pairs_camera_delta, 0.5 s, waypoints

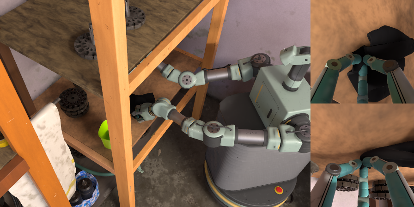R -186 -130 1781, -50 60 63, -25 60 -76, 4, tips 0 -10 146, 11 3 146, -6 7 148. L -91 60 1658, -52 18 84, -59 -78 -20, 7, tips 0 11 148, 10 -4 146, -12 -5 147. Camera 1920, 3 -63 -77

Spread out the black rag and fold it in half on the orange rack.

R: position x=+0 y=+0 z=+0 grip=+19 thumb thumb_x=+0 thumb_y=+22 thumb_z=-14 index index_x=-29 index_y=-13 index_z=-21 middle middle_x=+28 middle_y=-20 middle_z=-25 | L: position x=+2 y=+5 z=+1 rotation rx=-0.2 ry=+0.0 rz=-0.2 grip=-7 thumb thumb_x=+0 thumb_y=-2 thumb_z=-1 index index_x=-8 index_y=+3 index_z=+1 middle middle_x=+3 middle_y=+0 middle_z=+0
